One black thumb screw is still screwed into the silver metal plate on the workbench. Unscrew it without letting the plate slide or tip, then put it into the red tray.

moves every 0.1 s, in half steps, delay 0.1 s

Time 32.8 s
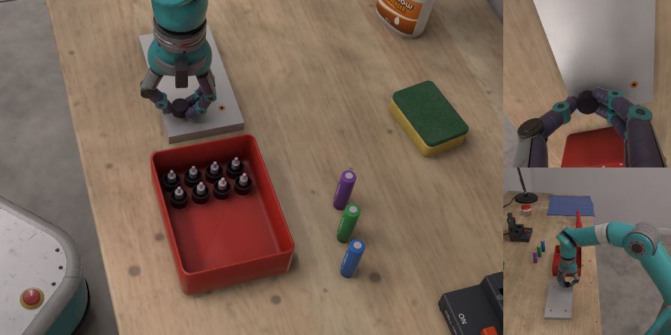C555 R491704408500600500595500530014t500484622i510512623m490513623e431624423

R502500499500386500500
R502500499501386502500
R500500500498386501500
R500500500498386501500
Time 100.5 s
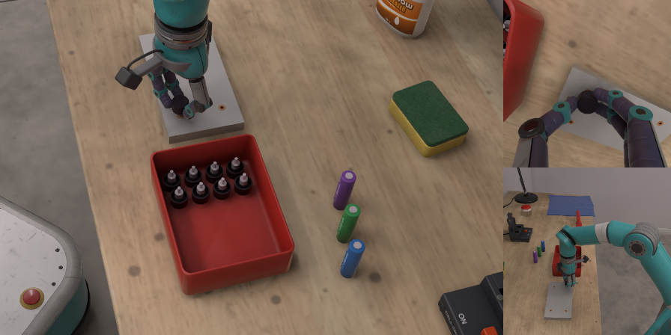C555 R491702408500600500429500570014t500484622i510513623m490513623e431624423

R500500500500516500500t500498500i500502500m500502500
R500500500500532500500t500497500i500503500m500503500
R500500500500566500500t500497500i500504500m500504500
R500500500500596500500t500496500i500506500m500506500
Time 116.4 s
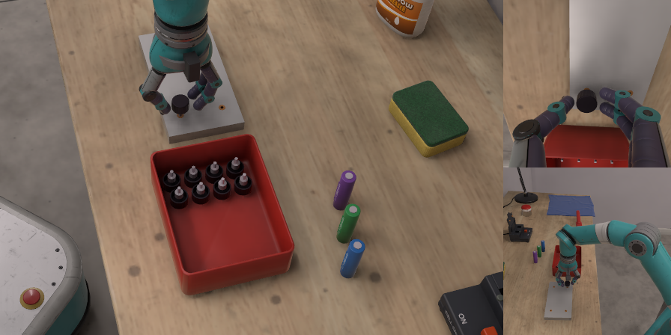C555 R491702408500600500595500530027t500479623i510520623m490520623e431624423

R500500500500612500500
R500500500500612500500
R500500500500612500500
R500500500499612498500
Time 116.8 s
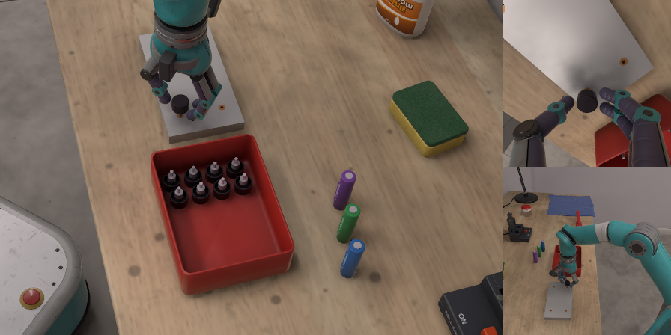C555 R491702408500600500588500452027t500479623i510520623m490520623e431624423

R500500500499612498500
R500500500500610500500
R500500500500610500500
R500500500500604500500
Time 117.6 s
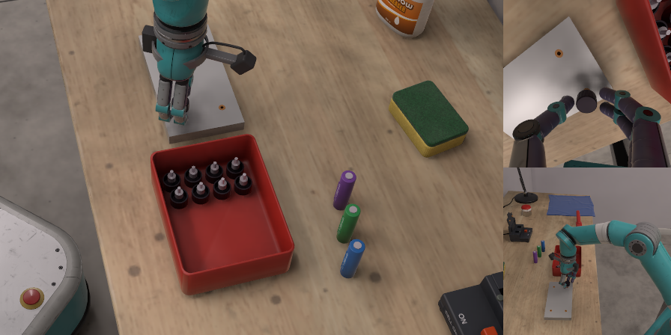C555 R491702408500600500476500403027t500479623i510520623m490520623e431623423

Rt500505499i500496500m500496500
R500500500500498500500t500506499m500495500
R500500500500494500500t500506500i500496500m500495500
R500500500500482500500t500500501i500496500m500495500
R500500500500468500500t500499500i500496500m500495500
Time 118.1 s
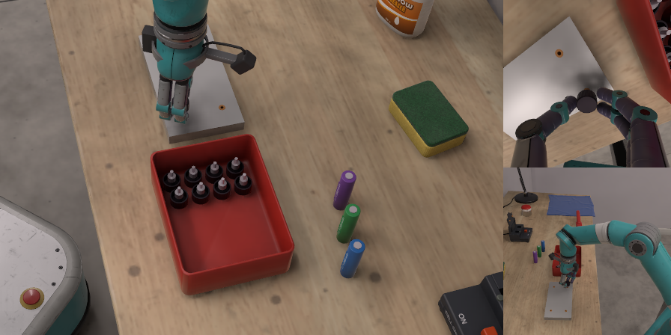C555 R491702408500600500480500402019t500483623i510516623m490516623e431623423

R500500500500436500500i500496500m500495500
R500500500500406500500i500495500m500495500
R500500500500392500500t500503499i500499499m500499499
R500500500500388500500t500507498i500497498m500497498
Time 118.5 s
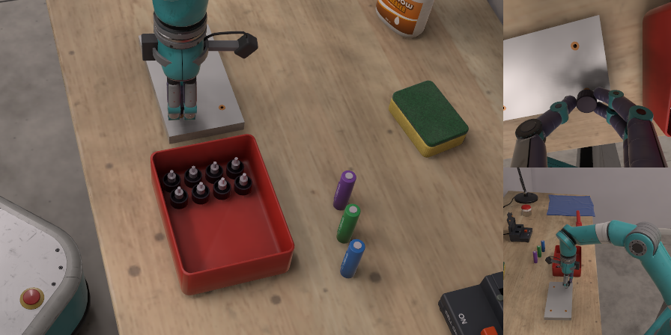C555 R491702408500600500531500405017t500481622i510513623m490512624e430623423

R501500502500388500500t500509498i500496498m500495498
R501500502500388500500i500495498
R500498500500388500500t500506498
R500498500500388500500m500494498
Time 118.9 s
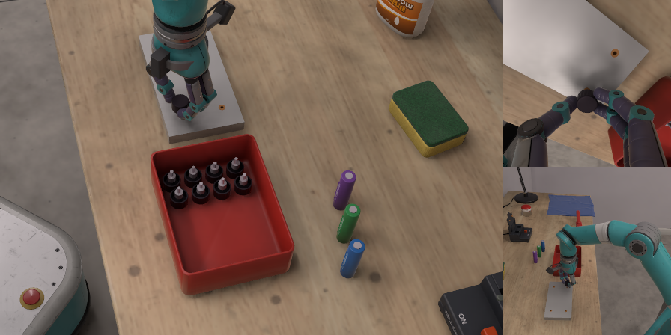C555 R491702408500600500585500447015t500484622i510514623m490512623e430623423

R500500500500388500500
R500500500500388500500
R500500500500388500500
R500500500498388501500
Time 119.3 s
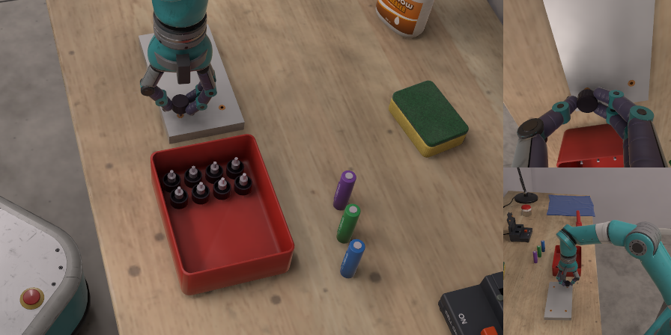C555 R491702408500600500594499535015t500484622i510514623m490512623e430623423

R498500501498388501500
R498500501500388500500
R500500500501388502500
R500498500499388502500
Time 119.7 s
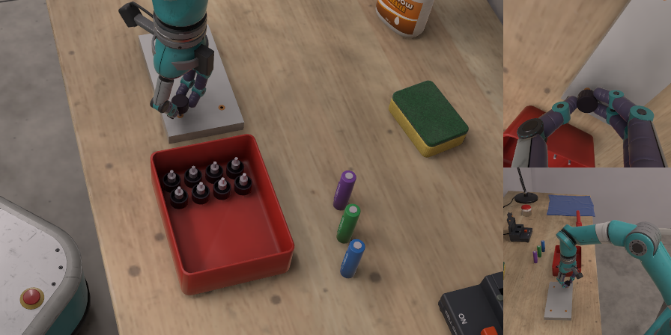C555 R491702408501600500549500587014t500484622i510513623m490512623e430623423

R500500500498390501500
R498500501500390500500
R498498501500388500500
R500500500500394500500
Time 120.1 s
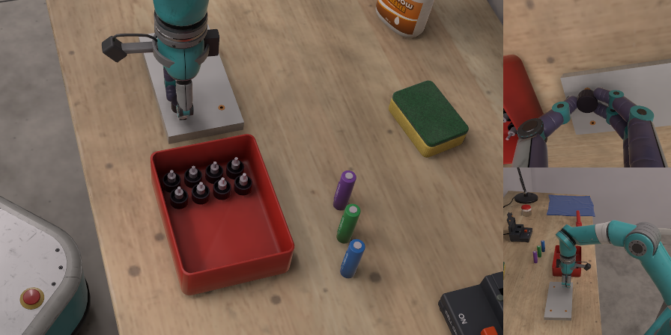C555 R491702408500600500462500592014t500484622i510513623m490512623e430623423

R500500500500432500500
R499500498500474500500
hold
hold
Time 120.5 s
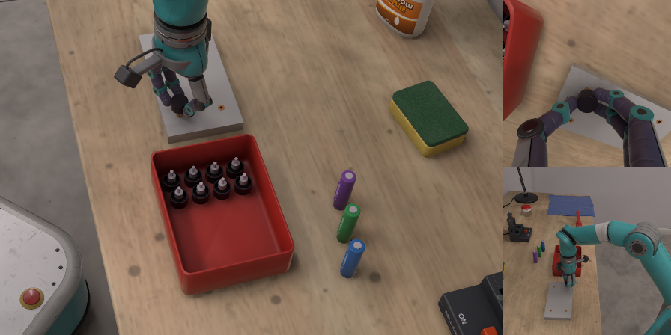C555 R491702408500600500429500570014t500484622i510513623m490512623e430623423

R500500500500502500500t500505498i500496499m500496498
R500500500500506500500t500502500i500499500m500499500
R499500498500518500500t500499500i500501500m500501500
R499500498500534500500t500498500i500502500m500502500
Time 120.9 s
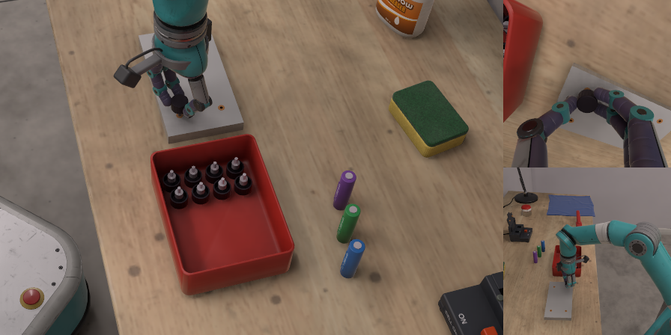C555 R491702408500600500431500572015t500483622i510514623m490512623e430623423

R500500500500566500500t500497500i500504500m500503500
R500500500500596500500t500496500i500504500m500504500
R500500500500612500500t500498500
R500500500500614500500t500499500i500502500m500505500
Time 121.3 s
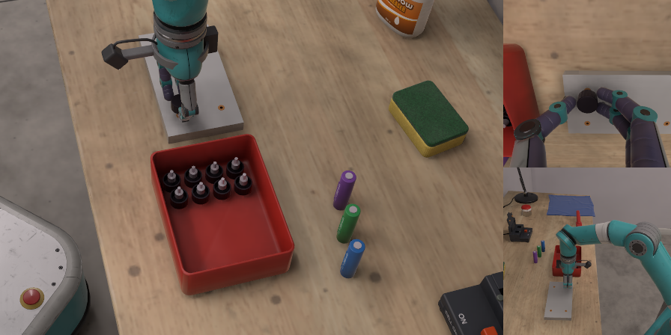C555 R491702408500600500487500599023t500479622i510518623m490517623e430623423

R500500500500614500500i500502500
R500500500500614500500
R500500500500616500500
R500500500500616500500
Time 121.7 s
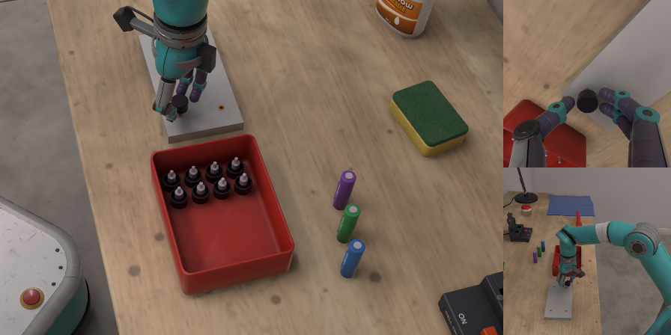C555 R491702408500600500556500583026t500479622i510519623m490520623e431623423

R500500500500616500500
R500500500499616498500
R500498500499616498500
R501498502502616499500
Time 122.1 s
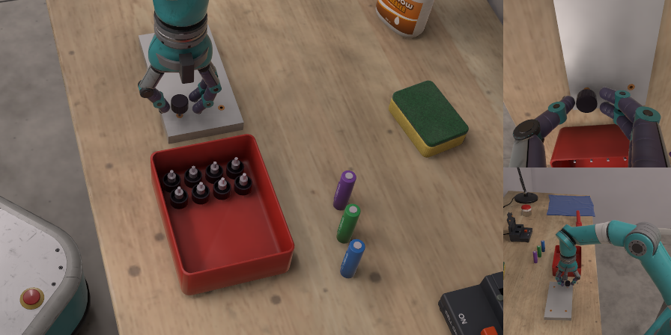C555 R491702408500600499600500504026t500479622i510520623m490520623e430623423

R500500500502614499500
R500502500500614500500
R500500500500616500500
R500500500500616500500
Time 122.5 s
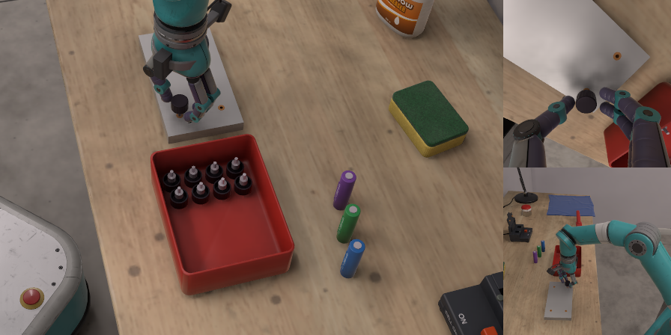C555 R491702408500600500571500429026t500479622i510520623m490520623e431624423

R500500500500616500500
R500500500500614500500
R500498500500614500500
R500500500500616500500
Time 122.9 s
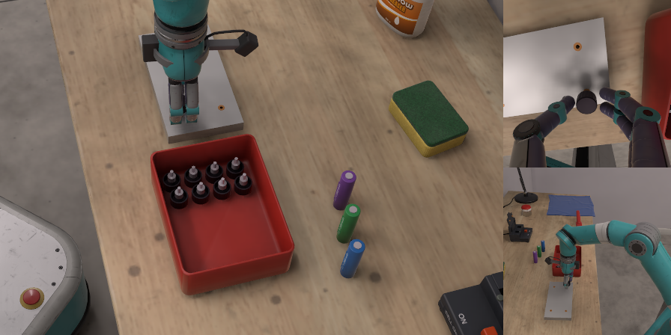C555 R491702408500600500506500400026t500479622i510520623m490520623e431624423

R500500500500616500500
R500500500500616500500
R500500500498614501500
R500500500498614501500
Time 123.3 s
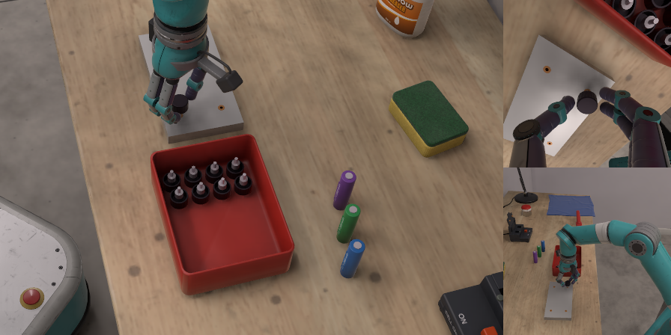C555 R491702408500600500423500436026t500479622i510520623m490520623e431624423

R501500502500616500500
R501500502500616500500
R500500500500616500500
R500500500500608500500
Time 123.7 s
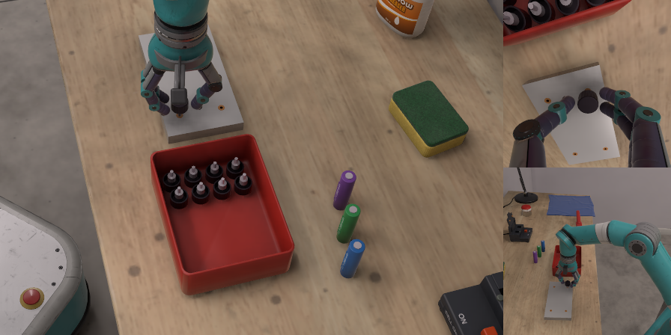C555 R491702408500600500400500503026t500479622i510520623m490520623e431624423

R500500500500570500500
hold
R500500500500504500500
hold
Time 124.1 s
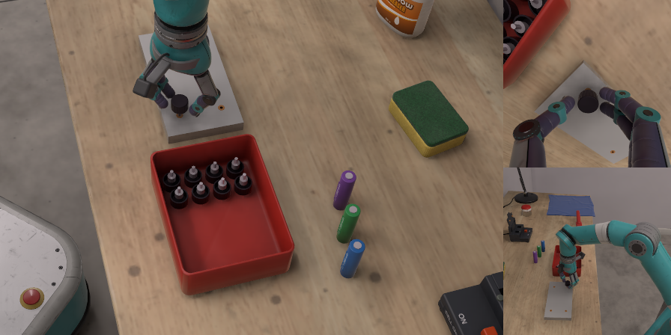C555 R491702408500600500410500543026t500479622i510520623m490520623e431624423

Rt500505500i500496500m500495500
R500500500500498500500m500494500
R500500500500494500500t500505500i500495500
R500500500500484500500t500505500i500495500m500494500
R500500500500468500500t500501500i500495500m500494500
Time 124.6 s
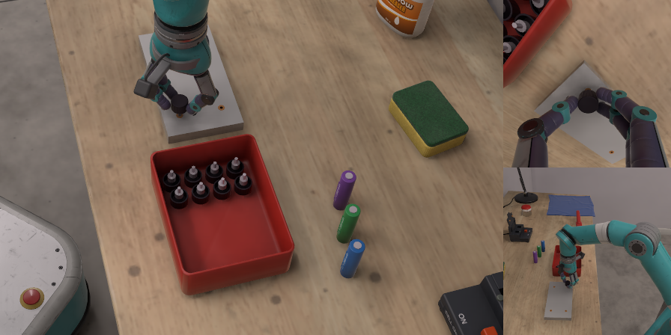C555 R491702408500600500409500540017t500484623i510516623m490515624e431624423

R500500500500434500500i500495500m500499499
R500500500500404500500t500504498i500498499m500497498
R500500500500388500500t500509497i500497499m500495498
R500500500500384500500t500510497i500497498m500494498
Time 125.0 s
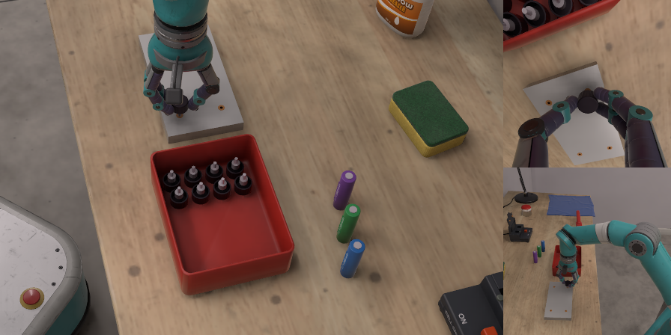C555 R491702408500600500402500479015t500484622i510514623m490514623e431624423

R500498500500384500500t500509497i500496498
R500498500500386500500t500508497
R499500498500384500500
R499500498500384500500
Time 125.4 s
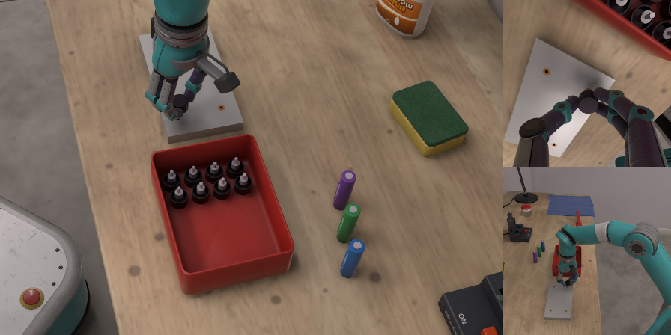C555 R491702408500600500450500413014t500485622i510514623m490514623e431624423

R499500498500384500500
R499498498500386500500
R499498498500386500500
R500500500500384500500
